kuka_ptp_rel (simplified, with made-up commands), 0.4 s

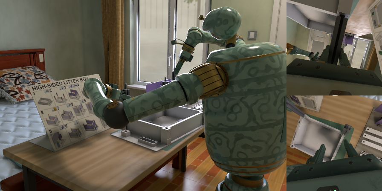R joints 134 56 -97 124 -105 89 -171, 475 -177 1061, 35 24 -91, 57 -82 0, 60. L joints 71 45 -53 84 153 -81 133, 567 135 959, -3 -94 -35, 100 -3 0, 29. Torso joints 230. Base. Camera -289 1038 1265, 62 -75 -23, -77 -64 0

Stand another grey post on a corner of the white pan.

R: PTP_REL {A1 0.10, A2 -0.02, A3 0.04, A4 -0.06, A5 0.06, A6 0.08, A7 -0.08}
L: PTP_REL {A1 -1.22, A2 -0.10, A3 0.00, A4 -0.28, A5 -0.31, A6 0.34, A7 -1.40}
L: GRIP(0.0)
